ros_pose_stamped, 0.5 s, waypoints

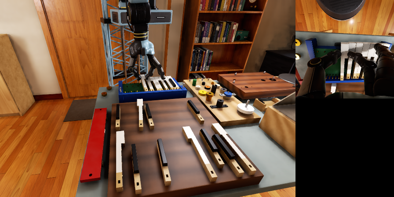R 462 -97 37, -1 7 -100, 25 97 6, 17, tips 0 -22 175, 30 95 176, 0 18 177, -30 95 176. Camera 1136 -387 337, -78 37 -51, 42 91 1
pose: {position: {x: 0.4625, y: -0.0968, z: 0.0371}, orientation: {x: -0.127, y: -0.991, z: -0.032, w: 0.008}}
gripper: {position: 0.0168}
thumb: {thumb_x: 0.0000, thumb_y: -0.0221, thumb_z: 0.1752}
index: {index_x: 0.0303, index_y: 0.0949, index_z: 0.1760}
middle: {middle_x: 0.0000, middle_y: 0.0180, middle_z: 0.1771}
ring: {ring_x: -0.0303, ring_y: 0.0950, ring_z: 0.1760}

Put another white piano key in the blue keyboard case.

pose: {position: {x: 0.4639, y: -0.0950, z: 0.0349}, orientation: {x: -0.134, y: -0.990, z: -0.033, w: 0.008}}
gripper: {position: 0.0021}
thumb: {thumb_x: 0.0000, thumb_y: -0.0126, thumb_z: 0.1720}
index: {index_x: 0.0303, index_y: 0.0948, index_z: 0.1761}
middle: {middle_x: 0.0000, middle_y: 0.0043, middle_z: 0.1720}
ring: {ring_x: -0.0303, ring_y: 0.0949, ring_z: 0.1760}
